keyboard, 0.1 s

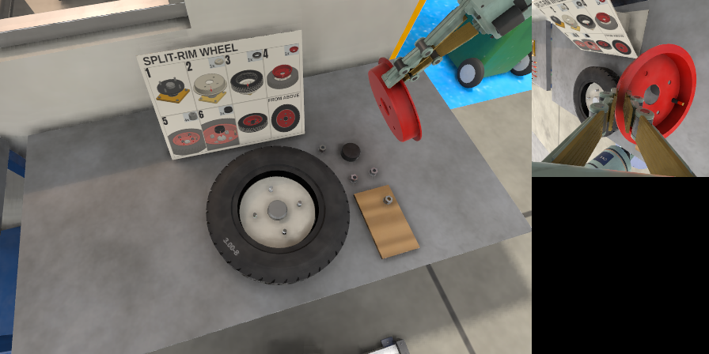R 293 472 463, -58 80 -16, 77 60 22, 12. Base. Camera 1575, 1 91 42, 100 -1 0

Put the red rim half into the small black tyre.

> a16 r1 s13 q3 x12
